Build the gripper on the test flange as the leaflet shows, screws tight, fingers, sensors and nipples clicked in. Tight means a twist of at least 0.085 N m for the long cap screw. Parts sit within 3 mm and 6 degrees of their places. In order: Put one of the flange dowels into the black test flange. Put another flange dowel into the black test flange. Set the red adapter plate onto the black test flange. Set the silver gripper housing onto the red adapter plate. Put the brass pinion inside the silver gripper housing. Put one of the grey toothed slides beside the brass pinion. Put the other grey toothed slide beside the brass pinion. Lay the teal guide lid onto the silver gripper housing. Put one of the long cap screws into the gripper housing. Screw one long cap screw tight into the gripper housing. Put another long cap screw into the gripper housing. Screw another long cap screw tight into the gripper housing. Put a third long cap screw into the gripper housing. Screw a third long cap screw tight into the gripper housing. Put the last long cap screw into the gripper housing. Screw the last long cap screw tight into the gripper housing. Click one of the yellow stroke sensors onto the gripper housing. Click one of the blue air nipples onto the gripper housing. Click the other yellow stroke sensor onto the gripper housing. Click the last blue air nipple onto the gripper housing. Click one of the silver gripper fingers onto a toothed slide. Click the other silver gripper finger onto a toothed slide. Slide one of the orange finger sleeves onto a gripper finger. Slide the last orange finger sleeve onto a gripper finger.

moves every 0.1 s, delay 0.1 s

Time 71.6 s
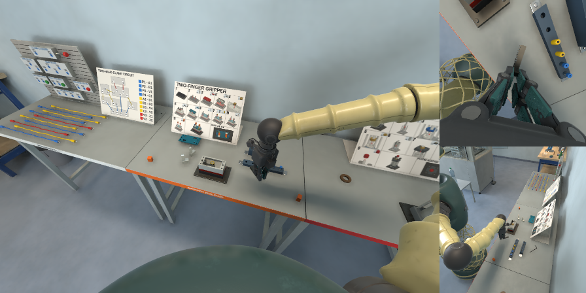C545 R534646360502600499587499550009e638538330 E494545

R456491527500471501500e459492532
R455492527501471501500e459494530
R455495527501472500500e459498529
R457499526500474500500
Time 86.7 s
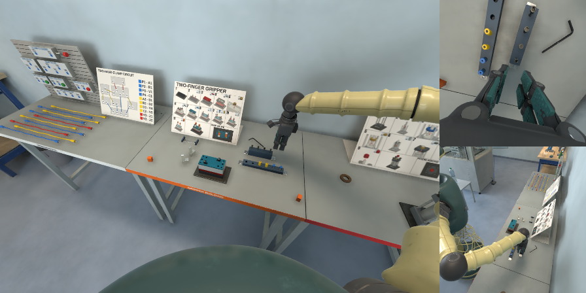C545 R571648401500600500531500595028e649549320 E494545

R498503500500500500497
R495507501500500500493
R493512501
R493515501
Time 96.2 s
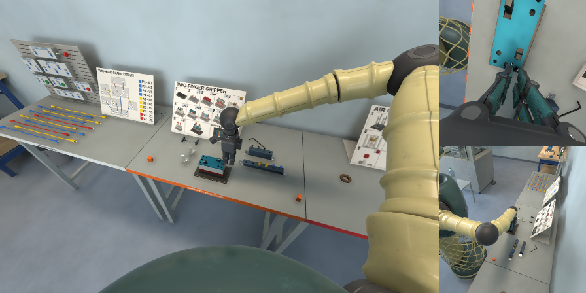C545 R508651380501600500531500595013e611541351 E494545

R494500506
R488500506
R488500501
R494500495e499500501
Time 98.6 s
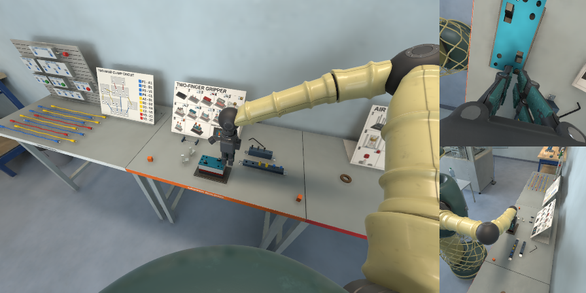C545 R508651380501600500531500595013e611540351 E494545

R495500508
R488501506
R489501501
R494500495
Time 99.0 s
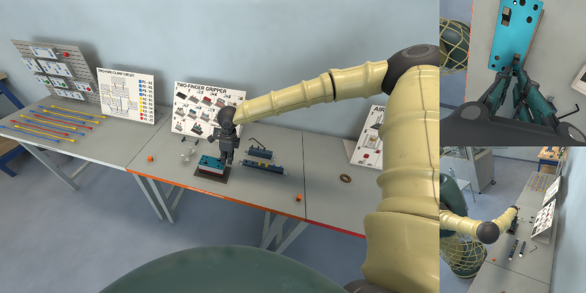C545 R506651381501600499530501595013e609541352 E494545

R504499492e507502497
R511499493
R511500499
R505499505
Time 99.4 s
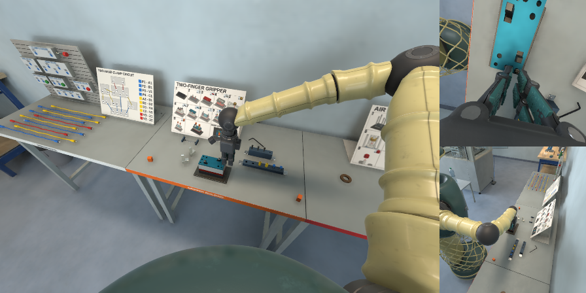C545 R508651380501600500531500595013e611541351 E494545

R495499508
R488500506
R489499501
R494499495
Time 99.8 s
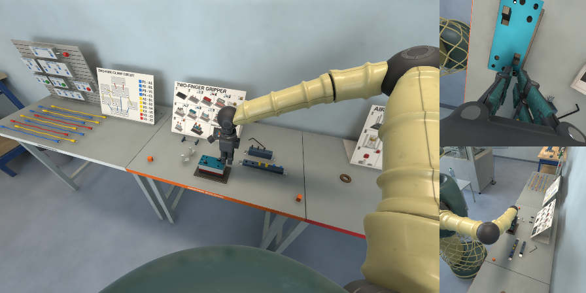C545 R505651381501600499530500595013e608541352 E494545

R504499492
R511499494
R511500499
R505501505
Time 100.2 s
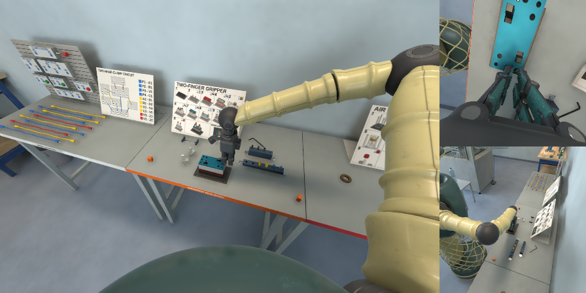C545 R508651380501600500531500595013e611541351 E494545

R495500508
R488500506
R489501501
R494501495
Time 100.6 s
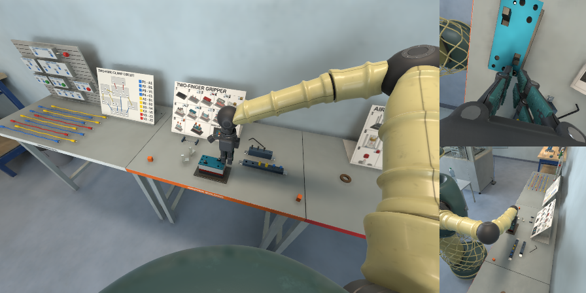C545 R505651381501600499530500595013e608541352 E494545

R504500492
R511499493
R511499498
R506499505
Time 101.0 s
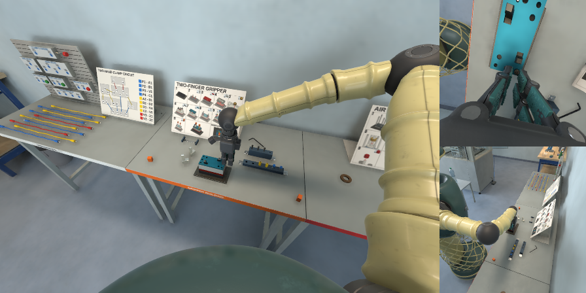C545 R507651379501600500531499595013e610541351 E494545

R496499508
R488500506
R488500501
R494500494
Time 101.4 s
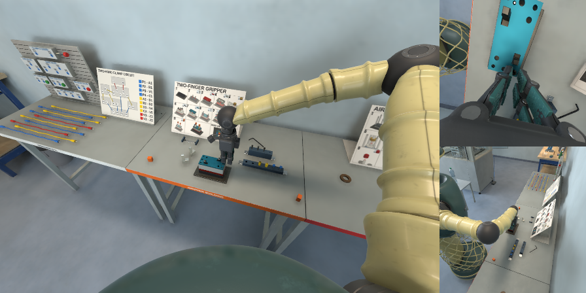C545 R505651381501600499530500595013e608541352 E494545

R504500492
R511500493
R509500494
hold
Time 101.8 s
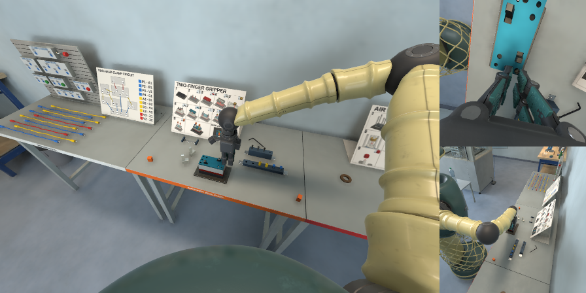C545 R508651379501600500531500595013e610540351 E494545

hold
R499500497
R499500498500497500506
R497500502500488500500
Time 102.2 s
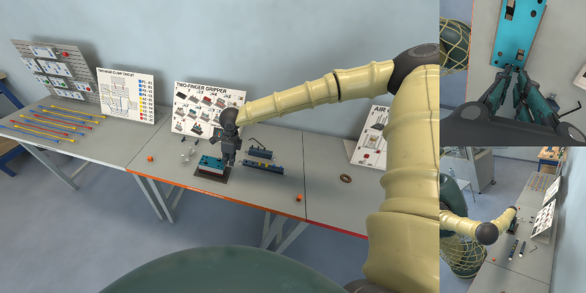C545 R508651379501600501530499595013e611540350 E494545

R495501506499480500487e497507504
R496501506499485500500
hold
R500500500500499500500
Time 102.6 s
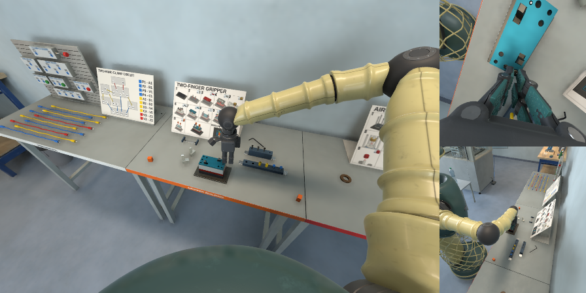C545 R507652381501600500511500599008e610542351 E494545

hold
hold
R499500498500512500500
R499500496500525500500
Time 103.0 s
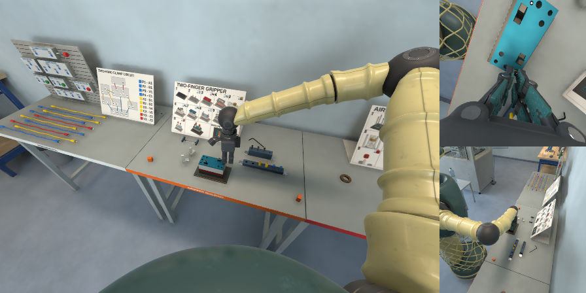C545 R507652381501600500518500598008e610542352 E494545

R498500495500534500500
R497500495500539500500
R497500495500537500500e498497500
R497500496500530500500e497500501
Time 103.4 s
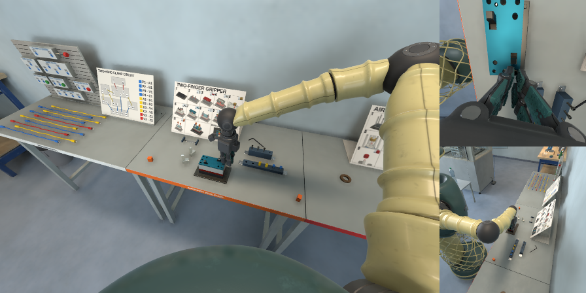C545 R506652379501600500561499579008e608540352 E494545

R498500498500517500500
hold
hold
R499500500500501500514
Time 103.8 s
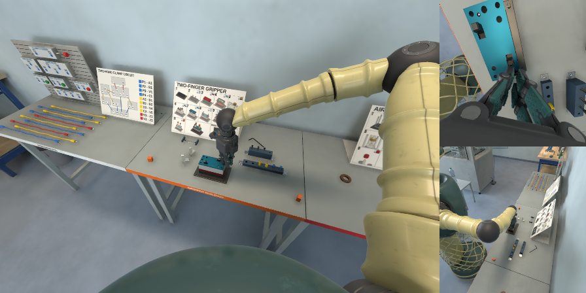C545 R505652378501600500576499565008e608539352 E494545

R500500500500500500506
R500500500500500500500
hold
R500500500500498500500
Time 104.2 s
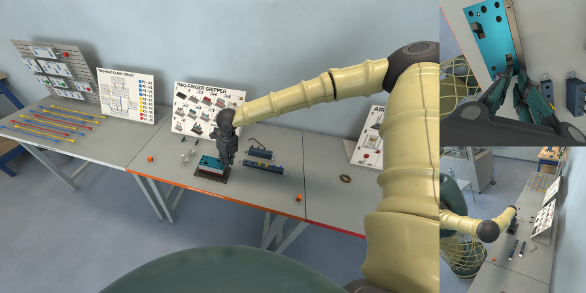C545 R505652378501600500576499565014e608539352 E494545

R502499500500485500500
R505499501500471500500
R505500503500465500500
R503500505500466500500
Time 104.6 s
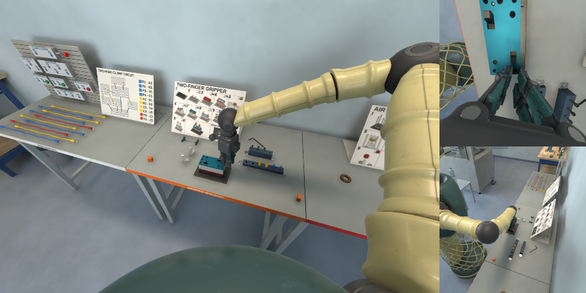C545 R507651379501600500554499584014e609540351 E494545

R503500506500479500500
R503499505
R497499505500499500500
R490500505
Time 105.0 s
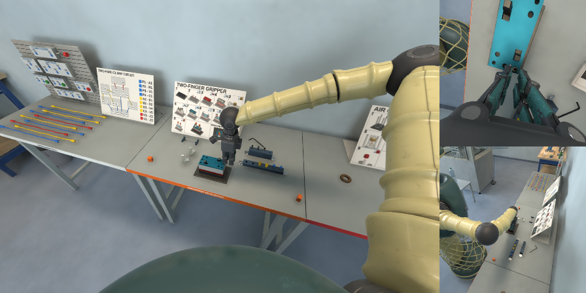C545 R508651381501600500530500595015e611541351 E494545

R489500500
R493500494
R504500492500501500500
R512499494e512503494
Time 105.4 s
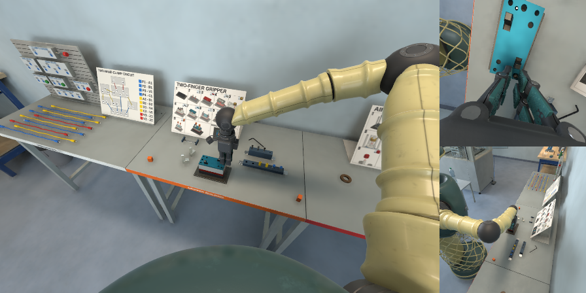C545 R506651380501600500530499595015e609540351 E494545

R511499499
R505500505
R495500508
R487500506
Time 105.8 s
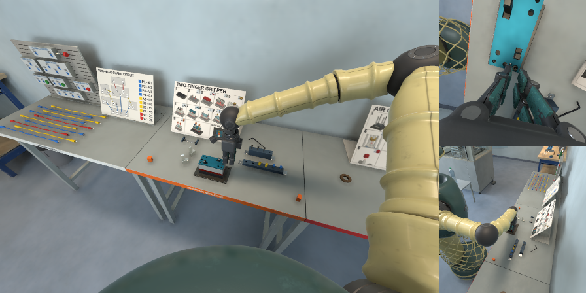C545 R508651381501600499530500595015e610541351 E494545

R488500501
R494501494
R504500491
R511499493
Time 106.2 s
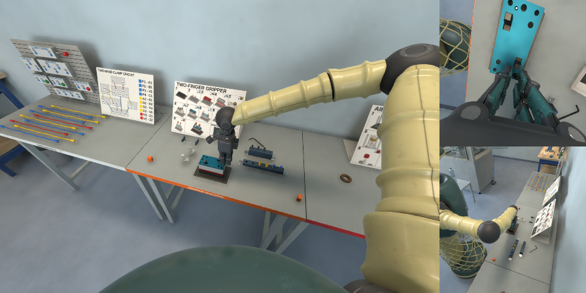C545 R505651380501600500531500595015e609540351 E494545

R509500494
R504500495
hold
hold
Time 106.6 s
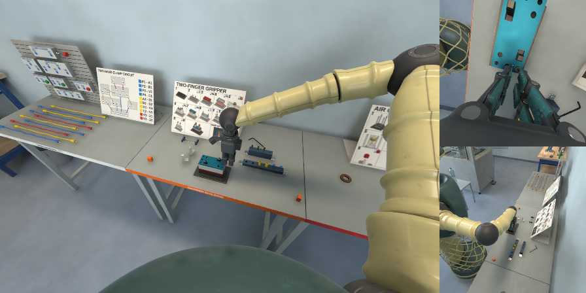C545 R508651379501600501531499595015e611540350 E494545

R498500503499481500504
R496501509499463500500
R496501510499457499497
R497500508499460499481e499507503
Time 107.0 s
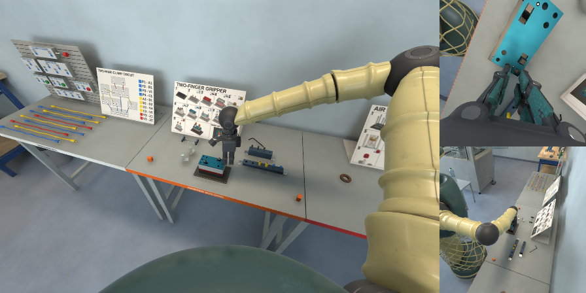C545 R507651382501600500487500599016e610542352 E494545

R499500504500475500500
hold
hold
hold
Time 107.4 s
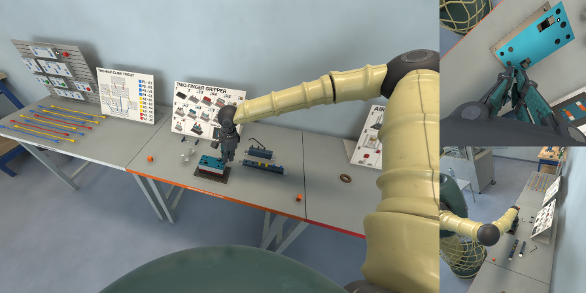C545 R507651383501600500466500594008e610543352 E494545

hold
hold
R500500498500512500500
R501500496500525500500
R501500495500534500500
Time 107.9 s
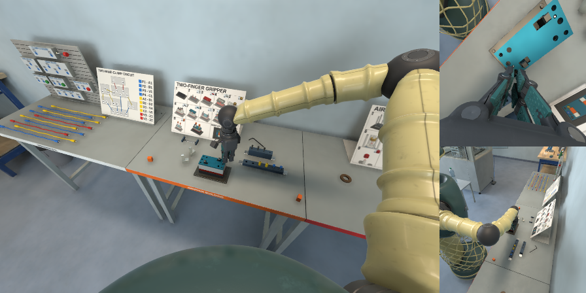C545 R507651382501600500483500599008e610542352 E494545

R500500494500540500500
R499500494500537500500
R499500495500530500500e497500501
R499500498499517500500
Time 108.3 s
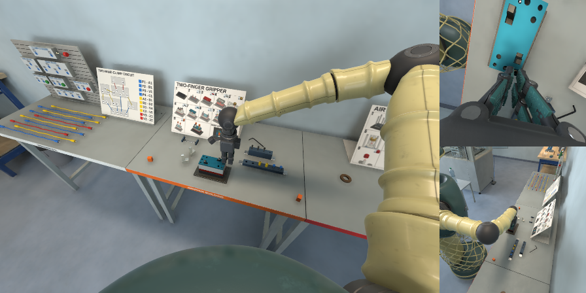C545 R507651380501600501531499595009e610540351 E494545

R499500499499506500500
hold
hold
R500500500500500500514
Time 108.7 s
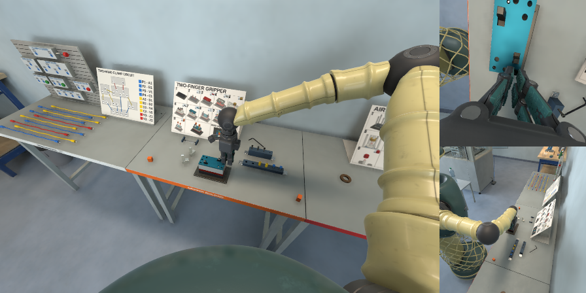C545 R506651380501600500541500591008e610541351 E494545

R500500500500500500509
hold
R499500500
hold
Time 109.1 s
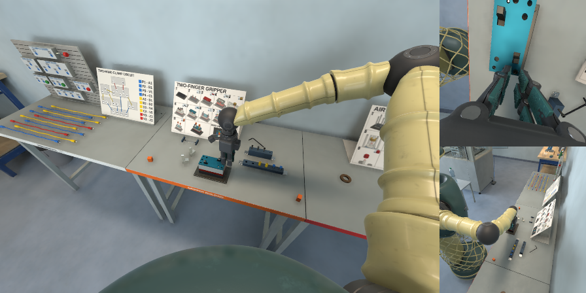C545 R506652380501600500541500591018e610541351 E494545

R499496500
R500491500
R502484500
R506480502500500500505
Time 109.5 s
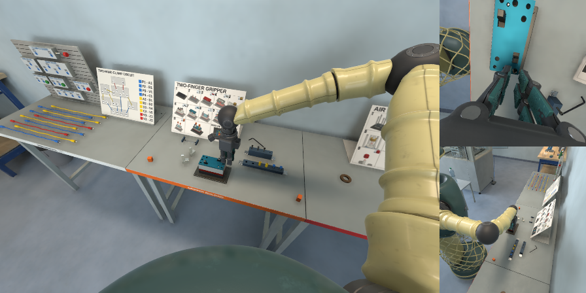C545 R507648380501600500541500591018e611539350 E494545

R517481507500499500500
R529485513500498500504
R541491518500498500500
R549496521500498499500
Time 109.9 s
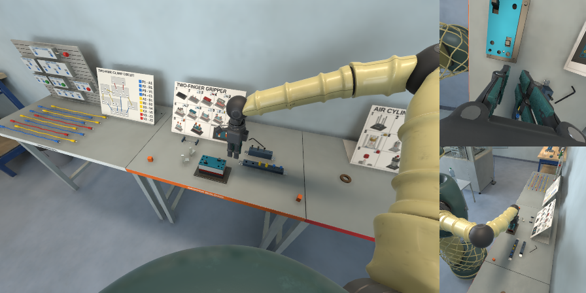C545 R519641385501600500538500592022e621537343 E494545

R551500522500497499500
R551503522500497500504e532513479
R551506522500497500500e529515480
R551510522500497499506e525513482
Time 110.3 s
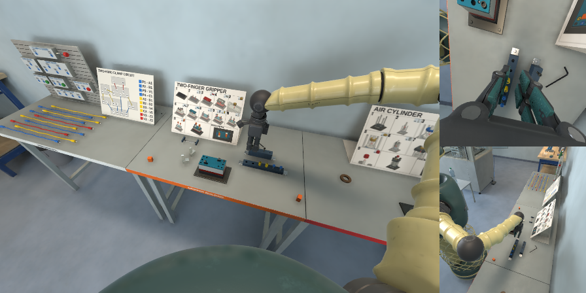C545 R542642395500600500534500594026e635542333 E494545

R548512521500498499500e520512485
R542512519500498499500e517511487
R531510514
R520507509
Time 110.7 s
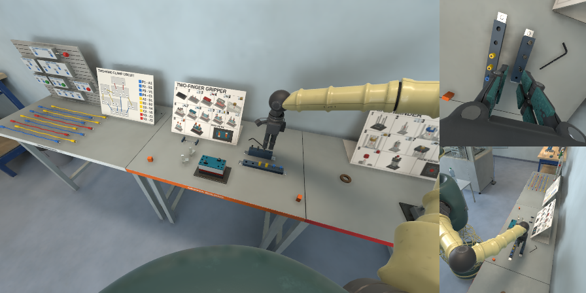C545 R561648402501600499531501595028e643547327 E494545

R509503504
R502500501
hold
R499500499500499500500
hold
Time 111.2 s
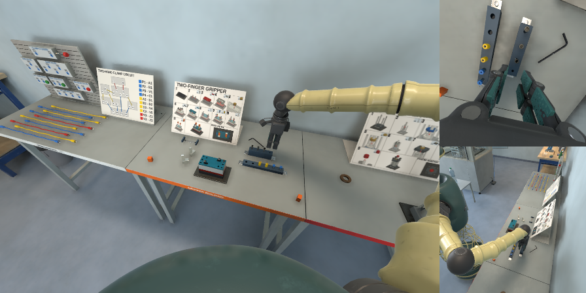C545 R563648404501600499531500595028e644548327 E494545

hold
R498502501501500500503
R495506501501500500493
R494512501
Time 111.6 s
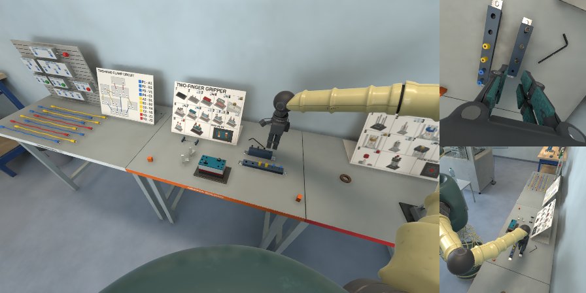C545 R563649404501600500531500595031e643548327 E494545

R494516502500500500490
R495516501
R496513500
R498509500
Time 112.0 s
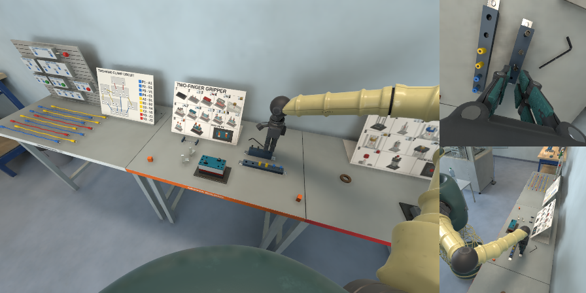C545 R561656404501600500531500595020e641550330 E494545

R499505500
hold
hold
R500499500500500500480
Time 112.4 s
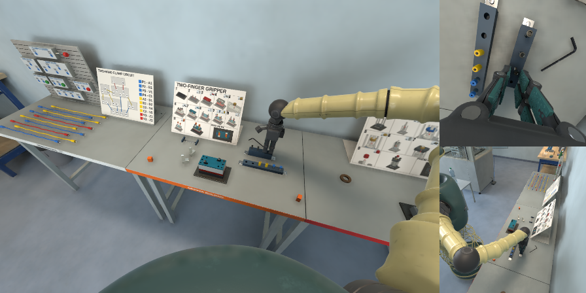C545 R560658404501600500531500595019e640551331 E494545

hold
hold
hold
hold
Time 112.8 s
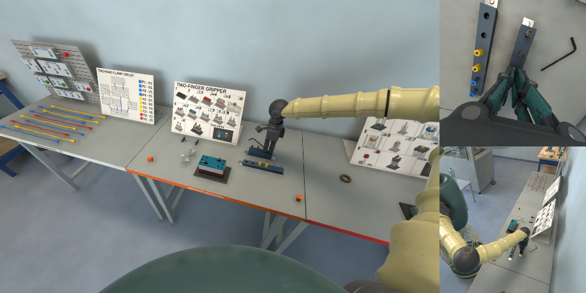C545 R560658404501600500531500595008e640551331 E494545

hold
R499496500
R499491500
R500485499
R500480499
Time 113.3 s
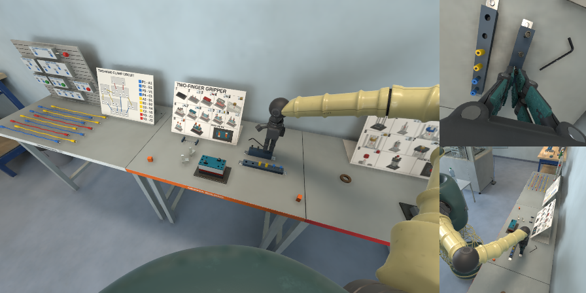C545 R560655404501600500531500595008e641549330 E494545

R499476499
R499474500
R499474500500500499500
R498475499
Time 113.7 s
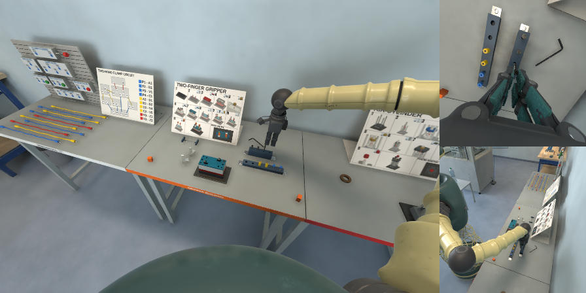C545 R560644404501600500531499595008e642545327 E494545

R492477495500499500500
R484479490500497500500
R473483484500495500500e493493504
R463487478499493500500e488493509
